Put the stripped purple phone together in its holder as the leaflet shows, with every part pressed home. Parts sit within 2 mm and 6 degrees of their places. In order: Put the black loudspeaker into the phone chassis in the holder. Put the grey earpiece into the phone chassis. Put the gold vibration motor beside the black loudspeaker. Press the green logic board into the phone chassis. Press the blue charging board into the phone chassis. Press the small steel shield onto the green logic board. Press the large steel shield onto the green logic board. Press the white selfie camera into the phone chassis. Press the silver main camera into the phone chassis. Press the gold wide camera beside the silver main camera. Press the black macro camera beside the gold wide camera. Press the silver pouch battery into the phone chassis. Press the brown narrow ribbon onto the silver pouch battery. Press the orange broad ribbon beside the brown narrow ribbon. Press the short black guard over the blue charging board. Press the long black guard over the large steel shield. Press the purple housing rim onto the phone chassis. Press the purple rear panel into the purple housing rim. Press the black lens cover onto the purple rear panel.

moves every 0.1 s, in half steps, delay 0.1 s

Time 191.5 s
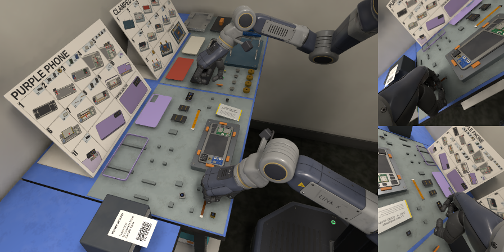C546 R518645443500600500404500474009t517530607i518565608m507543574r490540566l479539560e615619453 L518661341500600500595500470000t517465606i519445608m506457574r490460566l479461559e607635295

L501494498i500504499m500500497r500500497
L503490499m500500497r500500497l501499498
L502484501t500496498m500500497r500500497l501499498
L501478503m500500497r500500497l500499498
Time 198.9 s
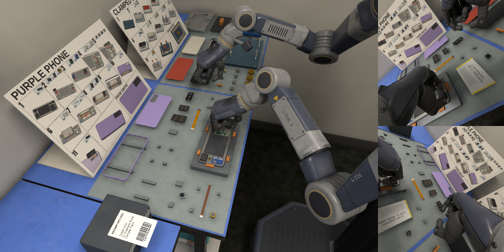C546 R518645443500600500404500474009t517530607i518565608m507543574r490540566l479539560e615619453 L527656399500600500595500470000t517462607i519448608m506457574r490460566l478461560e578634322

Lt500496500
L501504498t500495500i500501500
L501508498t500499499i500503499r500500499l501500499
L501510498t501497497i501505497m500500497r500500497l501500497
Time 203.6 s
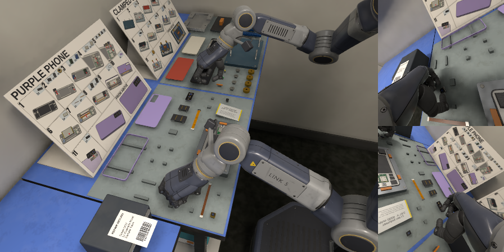C546 R518645443500600500404500474009t517530607i518565608m507543574r490540566l479539560e615619453 L494661341500600500599500511013t517473606i518433608m506456574r490460566l479461560e586637309

hold
L501502498
L501502498
hold
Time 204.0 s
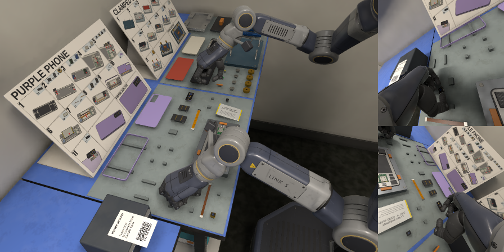C546 R518645443500600500404500474009t517530607i518565608m507543574r490540566l479539560e615619453 L494663341500600500599500511013t517473606i518433608m506456574r490460566l479461560e586637308

L503502499
Li499500500
hold
L501502498
hold
hold
Li499499501
hold
hold
Lt500495500i500504501
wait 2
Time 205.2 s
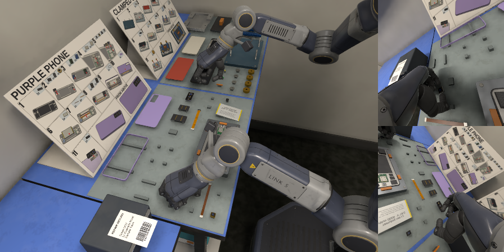C546 R518645443500600500404500474009t517530607i518565608m507543574r490540566l479539560e615619453 L494663341500600500599500511012t517472606i517434607m506456574r490460566l479461560e586637308

Lt500498500i501505500
hold
Lt500499500i500505500
Lt500502500i499500500
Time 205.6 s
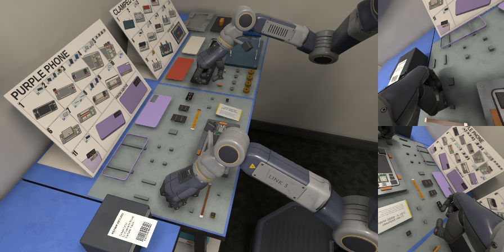C546 R518645443500600500404500474009t517530607i518565608m507543574r490540566l479539560e615619453 L494663341500600500599500511005t518468606i518439607m506457574r490460566l479461560e586637308

Lt500499499i500501499m500500499r500500499l500500499
Lt500498499i500502499m500500497r500500497l500500497
Lt500497499i500503499l501500497
Lm500500497r500500497
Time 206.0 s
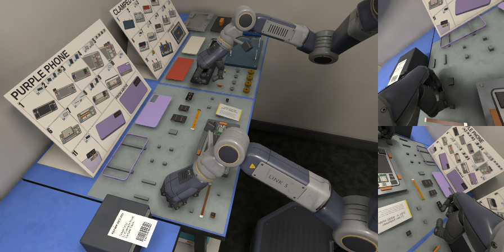C546 R518645443500600500404500474009t517530607i518565608m507543574r490540566l479539560e615619453 L494663341500600500599500511004t517468606i518440607m506456573r490460565l479461559e586637308

L503496499t501497499i501504499m500500497r500500497l501499498
L503490499m500500497l500500498
L501482498t500497499m500500497r500500497l500500498
L499480497m500500497r500500497l500500498
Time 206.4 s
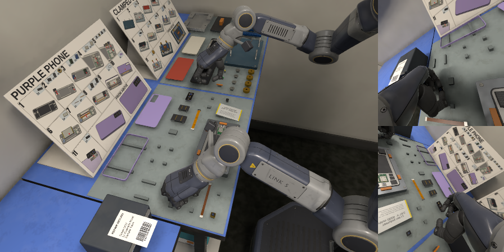C546 R518645443500600500404500474009t517530607i518565608m507543574r490540566l479539560e615619453 L495662341500600500599500511004t518467606i518440607m506456569r490460561l479460555e586637308

L501480498
L501482498m500499497r500499498l500499499
L501486498
hold
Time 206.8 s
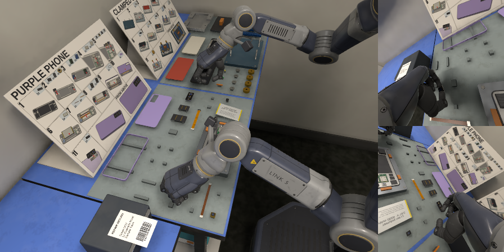C546 R518645443500600500404500474009t517530607i518565608m507543574r490540566l479539560e615619453 L494658341500600500599500511004t518467606i519440608m506456566r490460559l479460553e585637309

Lr500499499l500499499
L503498499
hold
L504494506500502500500
L510484519500504500500
